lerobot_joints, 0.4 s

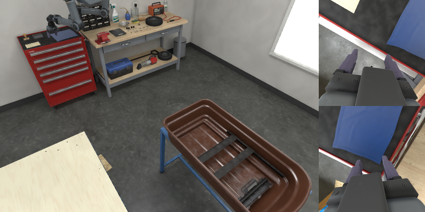R joints 4 -3 -32 95 14 -78 4, 473 -9 1096, 33 15 -93, 24 -97 -7, 58. L joints -6 -6 4 104 24 -76 -31, 458 281 1074, 35 4 -94, -2 -100 -5, 77. Torso joints 753. Base. Camera -1779 1496 2049, 40 -62 -68, -84 -55 0
{"right_j1.pos": 3.9, "right_j2.pos": -2.8, "right_j3.pos": -31.7, "right_j4.pos": 94.9, "right_j5.pos": 14.4, "right_j6.pos": -78.3, "right_j7.pos": 4.0, "right_grip.pos": 62, "left_j1.pos": -6.3, "left_j2.pos": -6.0, "left_j3.pos": 3.8, "left_j4.pos": 104.2, "left_j5.pos": 23.8, "left_j6.pos": -75.7, "left_j7.pos": -31.2, "left_grip.pos": 82, "t1.pos": 753.3, "forward.pos": 0.0, "left.pos": 0.0, "turn_left.pos": 0.0}

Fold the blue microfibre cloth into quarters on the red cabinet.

{"right_j1.pos": -1.2, "right_j2.pos": -1.1, "right_j3.pos": -29.7, "right_j4.pos": 96.0, "right_j5.pos": 9.4, "right_j6.pos": -69.3, "right_j7.pos": 0.1, "right_grip.pos": 55, "left_j1.pos": -7.5, "left_j2.pos": -8.2, "left_j3.pos": 1.8, "left_j4.pos": 101.7, "left_j5.pos": 16.8, "left_j6.pos": -67.3, "left_j7.pos": -24.1, "left_grip.pos": 52, "t1.pos": 752.7, "forward.pos": -0.1, "left.pos": -0.2, "turn_left.pos": 0.0}
